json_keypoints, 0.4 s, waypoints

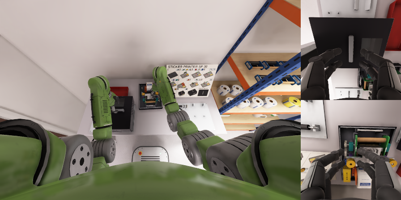R 558 -57 115, 0 0 -100, -11 99 0, 32, tips 18 -24 146, 18 24 146, -18 24 147, -18 -24 147. L 413 254 183, 0 0 -100, 100 0 0, 46, tips 18 31 147, 18 -31 146, -18 -31 147, -18 31 146. Base. Head 0 60. Camera 100 1 826, 50 0 -87, 0 -100 0
{"right": {"points": [557.7, -57.1, 235.4, 560.8, -82.3, 115.3, 555.3, -31.0, 115.5], "thumb": [18.4, -23.7, 146.3], "index": [18.4, 23.8, 146.4], "middle": [-18.4, 23.7, 146.6], "ring": [-18.4, -23.6, 146.7]}, "left": {"points": [412.8, 254.2, 302.9, 445.6, 254.1, 182.9, 379.9, 253.9, 182.9], "thumb": [18.5, 30.7, 146.6], "index": [18.4, -31.0, 146.3], "middle": [-18.4, -31.0, 146.8], "ring": [-18.4, 30.9, 146.4]}, "base": [0.0, 0.0, 0.000], "head": [0.002, 1.048]}

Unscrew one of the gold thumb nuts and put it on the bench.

{"right": {"points": [557.9, -57.9, 233.0, 559.8, -83.2, 113.0, 554.3, -32.1, 113.1], "thumb": [18.4, -23.4, 146.3], "index": [18.4, 23.7, 146.5], "middle": [-18.4, 24.2, 146.6], "ring": [-18.4, -24.3, 146.9]}, "left": {"points": [412.9, 254.3, 302.7, 446.1, 254.4, 182.7, 379.6, 254.2, 182.8], "thumb": [18.5, 30.9, 146.6], "index": [18.4, -31.9, 146.0], "middle": [-18.4, -31.7, 146.5], "ring": [-18.4, 31.2, 146.1]}, "base": [-0.1, 0.1, 0.000]}
